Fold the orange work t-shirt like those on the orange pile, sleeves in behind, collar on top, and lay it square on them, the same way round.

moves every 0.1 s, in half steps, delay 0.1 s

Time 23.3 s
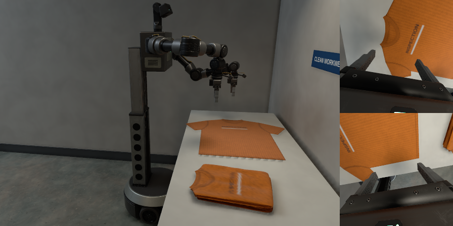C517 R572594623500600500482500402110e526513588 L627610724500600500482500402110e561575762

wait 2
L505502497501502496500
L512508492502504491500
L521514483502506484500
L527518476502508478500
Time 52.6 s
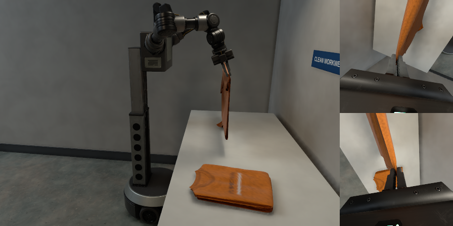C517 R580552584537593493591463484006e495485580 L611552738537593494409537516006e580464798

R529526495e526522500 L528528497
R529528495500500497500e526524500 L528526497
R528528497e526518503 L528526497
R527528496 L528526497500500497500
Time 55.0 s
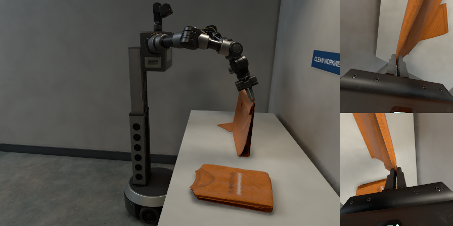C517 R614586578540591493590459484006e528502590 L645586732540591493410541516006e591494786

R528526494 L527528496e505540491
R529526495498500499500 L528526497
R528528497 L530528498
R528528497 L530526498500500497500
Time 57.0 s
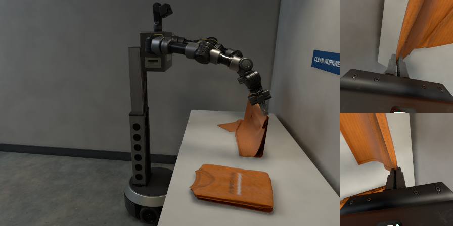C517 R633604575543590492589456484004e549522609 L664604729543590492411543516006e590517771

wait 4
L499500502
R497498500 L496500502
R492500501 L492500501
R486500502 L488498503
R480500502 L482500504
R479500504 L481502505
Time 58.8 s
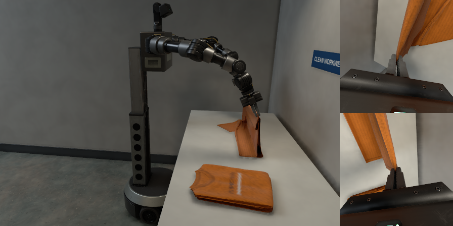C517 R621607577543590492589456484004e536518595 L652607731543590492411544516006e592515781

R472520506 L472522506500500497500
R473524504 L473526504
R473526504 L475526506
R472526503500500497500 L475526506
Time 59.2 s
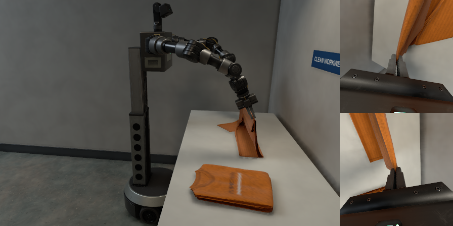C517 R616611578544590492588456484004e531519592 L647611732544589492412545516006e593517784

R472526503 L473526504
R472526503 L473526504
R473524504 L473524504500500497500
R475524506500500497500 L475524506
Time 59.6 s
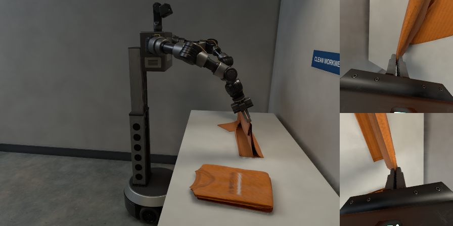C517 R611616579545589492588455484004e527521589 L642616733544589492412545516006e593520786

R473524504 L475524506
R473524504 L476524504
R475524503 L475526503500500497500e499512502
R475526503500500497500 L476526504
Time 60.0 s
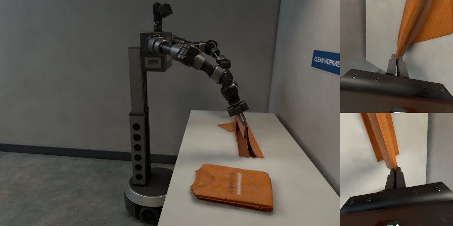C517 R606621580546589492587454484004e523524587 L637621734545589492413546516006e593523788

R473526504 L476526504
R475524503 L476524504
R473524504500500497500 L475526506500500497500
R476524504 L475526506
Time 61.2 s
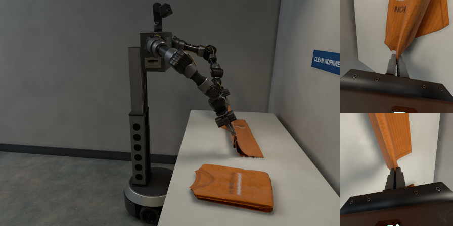C517 R591637582549587491585450485004e513532583 L623637736549586491415550515006e591535790

R475526503500500497500 L478526505e492534514
R475526506e493510499 L475528506
R475526506500500497500 L476526504500500497500
R476526504 L475526503
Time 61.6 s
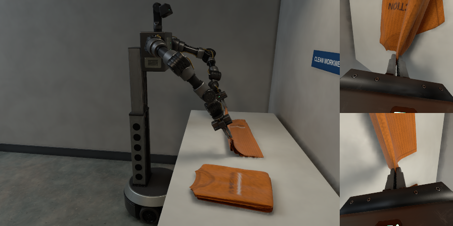C517 R587642583550586491585449485004e511535583 L619642737550586491415551515006e589540792

R475526503500500497500 L476526504500500497500
R476524504498500496500 L475524503
R475526503 L475526506
R476524504 L476526504500500497500e490528510
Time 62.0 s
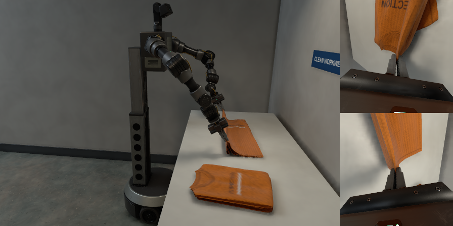C517 R582647584552585491584447485004e509537583 L614647738552585491416553515006e588545792

R476524504500500497500 L475526506e486536517
R475526506 L476526504500500497500e486534514
R473526504500500497500 L476526504500500497500
R475524503500500497500 L476524504
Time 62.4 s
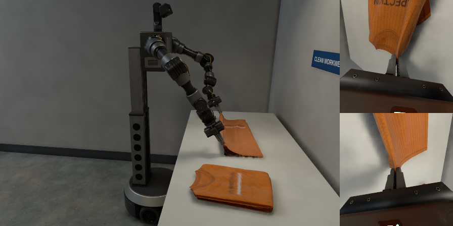C517 R577653585553584490583446485004e507541583 L609653739553584491417554515006e585551794

R475524503 L475524503500500497500
R476524504500500497500 L476524504
R478524505 L476524504500500497500
R478522505500500497500 L479522504e489522504
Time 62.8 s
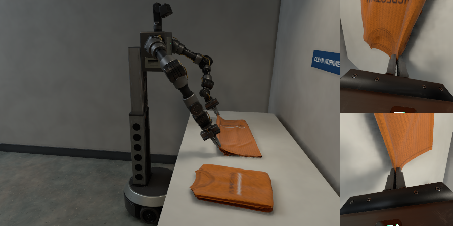C517 R572657586554584490582445485004e505544584 L604658739554584491418555515006e583555794

R479522504 L478522503498500499500e487526510
R480520502500500497500 L480520502498500499500e487524510
R482518504 L482518504e488520506
R482516504498500499500e483518502 L485516503500500497500
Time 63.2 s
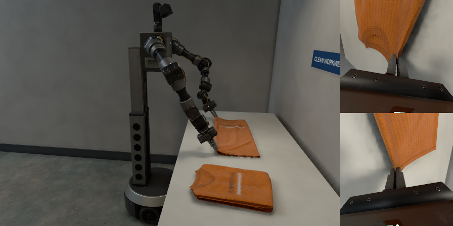C517 R568662587555583490581444485004e503547584 L600662740555583490418556515006e581560795

R485514503498500499500e486516502 L485514503
R487512500 L486514502
R492508501 L489510501
R492508501 L493508502
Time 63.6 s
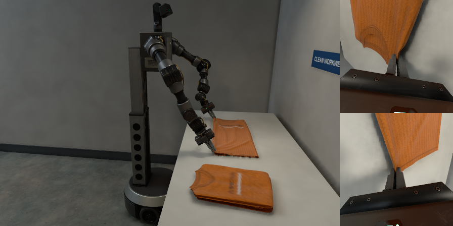C517 R565665587556582490581443486004e501550585 L597665740556582490419557514006e579563795

R493506502 L494506501
hold
hold
hold
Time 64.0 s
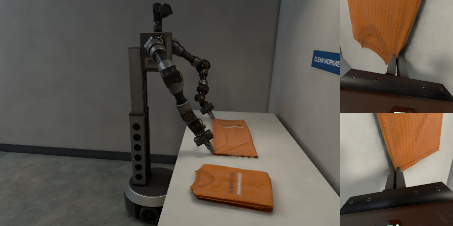C517 R564666588556582490581443486004e501551585 L596666741556582490419557514006e579564795

hold
hold
R500500500501500498514 L499500502500500500506
R500500500501500498508
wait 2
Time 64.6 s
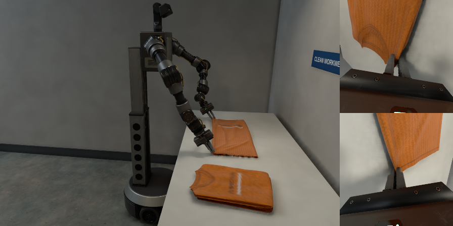C517 R564666588556582490581443485008e500551585 L596666741556582490419557514012e579564795

R500500500500500500507 L500500500500500500507
hold
hold
hold
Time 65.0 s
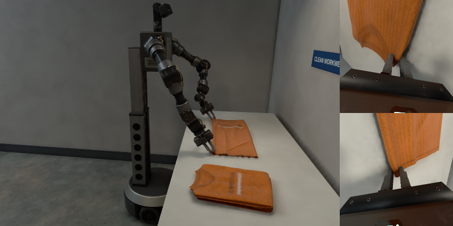C517 R564666587556582490581443485019e500551585 L596666741556582490419557514019e579564795

R499498502498500499507 L500500500500500500507
L500498500
R497496500 L497496500
R494492501 L494492501
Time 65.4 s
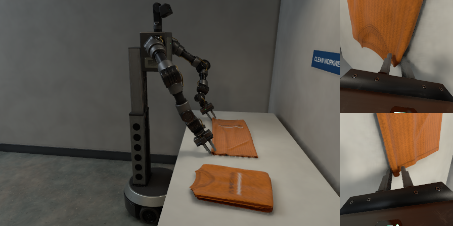C517 R564666588557582490580442486026e500551585 L596666741556582490419557515026e579563795

R492488501500500500504 L492488501498500499504
R489482501 L490482503
R486478504500500500504 L486478504500500500504
R482474504 L483474505
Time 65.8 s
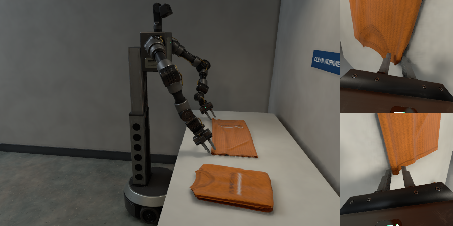C517 R563664588557582490580442486030e499550584 L595664741556582490419557514030e579563796

R479470504502500501504 L479470504500500500504
R476466504 L476468504
R475464506503504502505 L479466504503504502505
R472462506508510506500 L486464502509510507500e501496511
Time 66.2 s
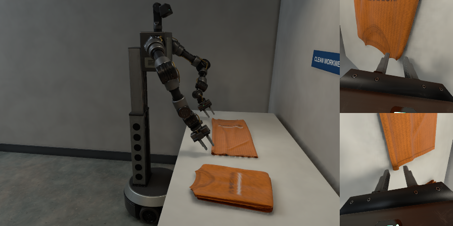C517 R559658589556582490581443485038e494545581 L591658742556582490419557514038e579562800

R471462505513516510504 L494466501513516510504
R469462506514518511500 L499466502514518511500
R470464509516520512505 L500468503514518511505
R470464509514520511500 L499468504513516513500
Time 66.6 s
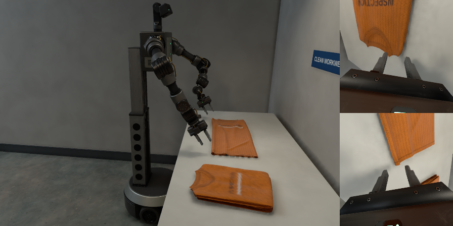C517 R553651590551586491582448474047e489537578 L589652742551586490418551526047e580561802

R468466508514522511504 L498470503513518513504
R467468507514522511500 L498472503511518512500
R465470508513524513505 L499474502511518512505
R465472508511524512500 L498478503511518512500
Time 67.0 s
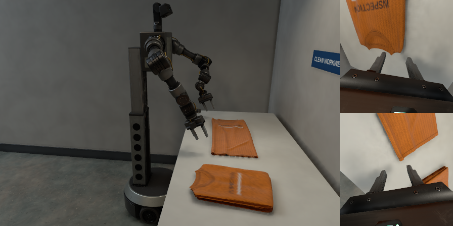C517 R547644592543590493580458457056e483531575 L589645743543590492418542540056e583556801

R465476508513524510504 L500480503508520512505
R465478508511526509500 L500482503508520512500
R463478509510528510500 L505480504508520512500
R463478509510528510500 L506482502508520512500
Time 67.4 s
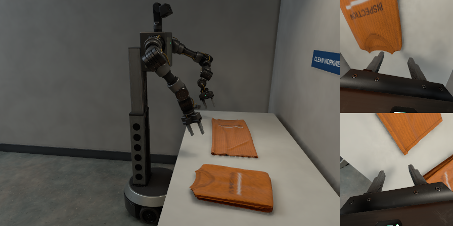C517 R540639593536593493574467441065e478527574 L589641743535594493422533553066e585551801

R463480509510528510500 L510482503507520511500
R463480509510528510500 L512482504507520511500
R463480509510530510500 L516482505507522511500e512466502
R460480509510530510500 L518484504507522511500
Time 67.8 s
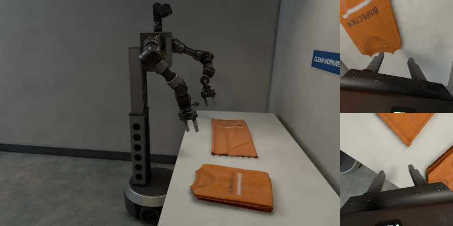C517 R532635595528596493562476426065e474524574 L590638744527596494428524565066e587546802

R459482511510532510500 L520484503507522511500
R460482509508534509500 L522484502507520511500
R460484509508534509500 L526484503507522511500
R457484509508534512500 L529486502506522512500
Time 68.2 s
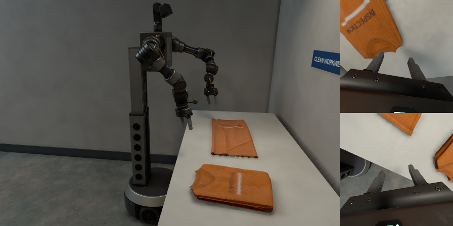C517 R524631597521598494546485412065e471521574 L594634744519598496437515576066e589540802

R457486509508534512500 L530488504506522512500
R456486511507536511500 L532490502504522511500
R456486511507538511500 L530490504504522511500
R454488512507538511500 L533490503504522511500
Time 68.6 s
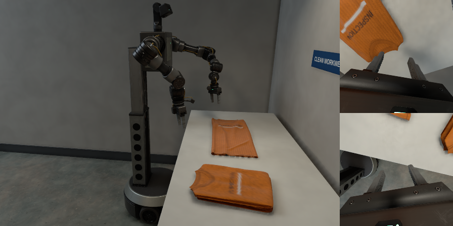C517 R516628599513599496524493403065e467519574 L600632745511599498449508585066e591536800

R456490511507538511500 L530492504504520508500
R457492509506536512500 L529496502504518508500
R463494509504532511500 L526496503502516507500
R468496508504526508500 L524498501501514506500
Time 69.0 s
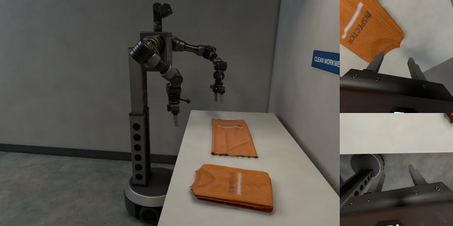C517 R507626601505600498499498400065e464518574 L606631745504600499461502592066e591533798

R475496506503520505500 L517498501499510504500
R483498505502514504500 L512500502500508503500
R490498503500508503500
L502500501502502501500
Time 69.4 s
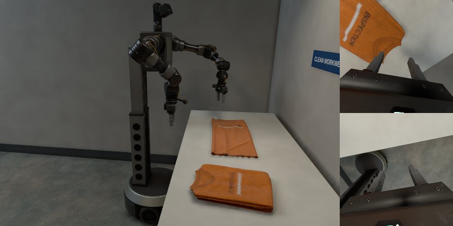C517 R502625603500600500483500401065e462517574 L610630745500600500469500595066e592532795

hold
hold
hold
B503500496
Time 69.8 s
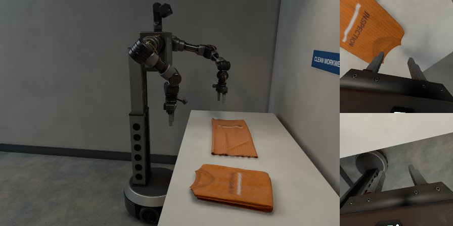C517 R502625603500600500482500402065e462517574 L610630745500600500469500595066e592532795

B510500485
B521499470
R502502497 L504502495 B531499455
R504504495 L506504492 B540498443
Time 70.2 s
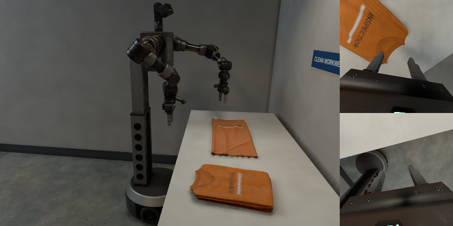C517 R499625601500600499478499402065e460517574 L614630739500600500473500596066e598532789

R504504495502502501500 B546497434
R500502497 B549497429
B550497429
B548497432
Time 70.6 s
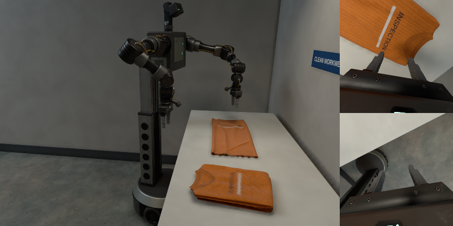C517 R492625592499600500459500409065e447517574 L631630706500600500492500600066e624532758

L497498500 B544497437
B536498449
R500500500 B526499464
L498498506 B515499479
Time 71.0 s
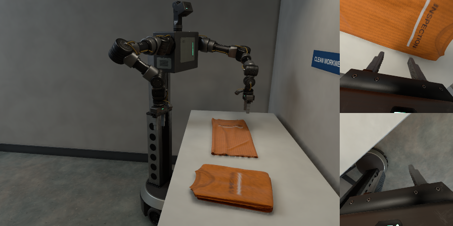C517 R483625585499600500443500418065e435517576 L641631671500600501510500599066e643532724

R498496506
R499496507498498499500 L497496510
hold
hold
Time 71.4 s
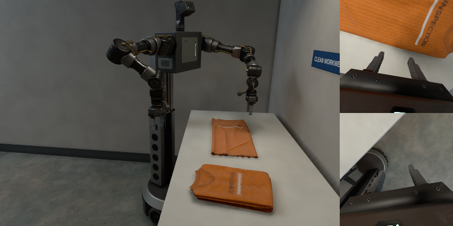C517 R481625584500600500441500420065e434517576 L642630665500600500514500599066e647532717

hold
hold
hold
hold
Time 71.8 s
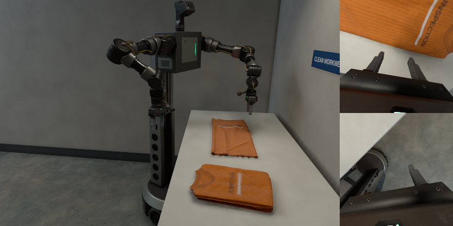C517 R482625584500600500441500419065e434517576 L642630665500600500514500599066e647532718

R505498509
R517502514500498500500 L498500499
R534504525500496500500 L498502496
R548506536500494500500 L498504493
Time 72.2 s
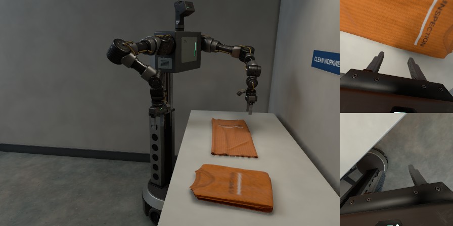C517 R483625586500600500441500419065e435518576 L641630665500600500514500599066e647532718

R561508548500492500500 L497506495500502500500
R569508557500492500500 L495506496
R576508562500492500500 L494504495
R580508563500492500500 L493504492
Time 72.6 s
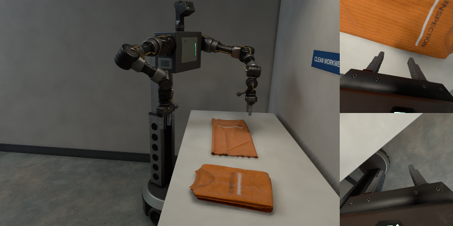C517 R494627594500600500445500416065e447525570 L641631664500600500515500599066e646532717

R580510563500490500500e635550474 L493506489500502500500
R580510563500490500500 L493506492
R580508563500490500500 L493506492500502500500
R579508565502490501500e654532505 L495504493
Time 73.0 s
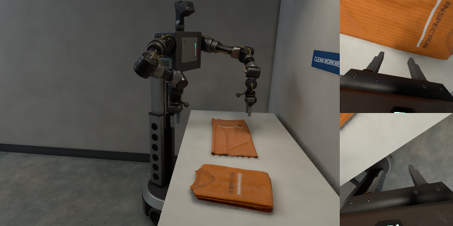C517 R510629606500600500451500413065e473535564 L639632662500600500516500599066e645533715

R580508563500490500500e658522516 L493504492500502500500
R580510563500490500500e647526527 L493504492
R580510563500492500500e633530539 L493506492500502500500
R576510562500492500500e612538545 L493506492
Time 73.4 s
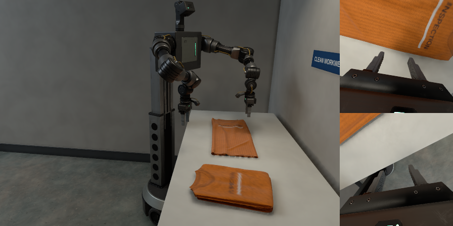C517 R526630618500600500457500410065e502541566 L638633661500600500517500599066e644534713

R564508551500492500500e564562545 L493504492
R550508540502492501500e533560539 L494504495
R538506530 L494502495500502500500
R523502516
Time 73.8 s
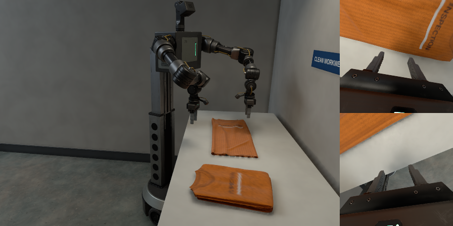C517 R539632628500600500461500408065e518551574 L637634659500600500517500599066e643535711

hold
hold
L500500500
hold
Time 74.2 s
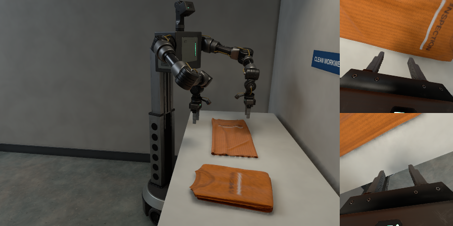C517 R543633630500600501462500407065e521552576 L636635659500600500518500598066e642535711

R499500502
R503504505501498498500 L498502499
R511510509500496500500e515500507 L498506499
R522520517500494500500e533498516 L498512499
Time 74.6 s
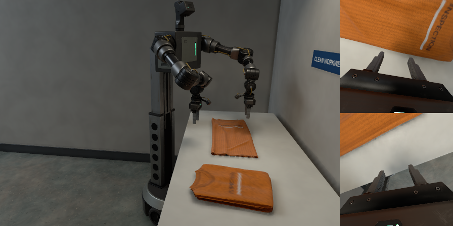C517 R543633631500600501463501407065e521552576 L636635659500600500518500598066e642535711

R534528525498494499500e550496524 L500516497
R541532532498492499500e560492530 L498522496
R547532534500492500500e567488535 L497524495
R547532537500492500500e560496537 L497526495498502499500
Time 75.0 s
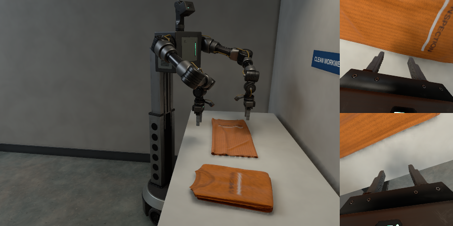C517 R550639636500600500467500405065e530552580 L636638658500600500518500598066e641537710

R548530536500492500500e549508539 L497526495
R547528537500492500500e540516539 L497526495
R547526537501492498500e536518541 L497526495
R547524540500494497500 L497526495
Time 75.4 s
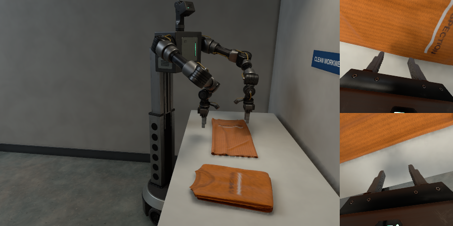C517 R559645643500600500473500404065e541553588 L635644657500600500519500598066e639541708

R552520541498494499500 L495526493
R552518544500494500500 L498526493
R552516544500494500500 L497526495500502500500
R552514544500494500500 L497526495
